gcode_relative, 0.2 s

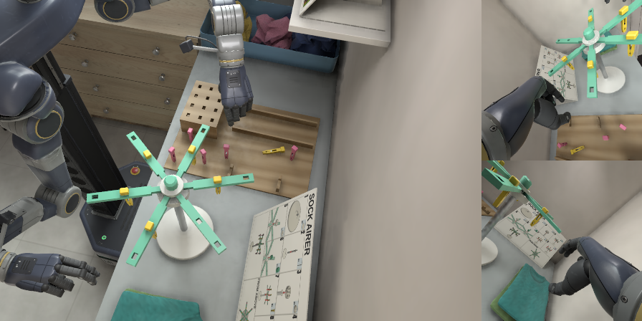R 255 -476 1051, 59 -2 -81, 79 21 57, 70, tips 15 4 125, 24 89 126, 6 89 125, -10 40 66, -21 39 60. L 469 -4 1130, 1 0 -100, -41 91 -1, 14, tips 15 -26 124, 15 -67 126, 7 -43 74, -10 -40 66, -21 -39 59. Base. Camera 623 -575 1893, -10 50 -86, 97 25 3

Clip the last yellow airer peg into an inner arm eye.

T1 G91 G1 X0.0 Y0.0 Z0.0 A0.0 B0.0 C0.0 S70.7
T2 G91 G1 X4.2 Y35.1 Z-22.7 A1.1 B-2.3 C0.1 S14.3
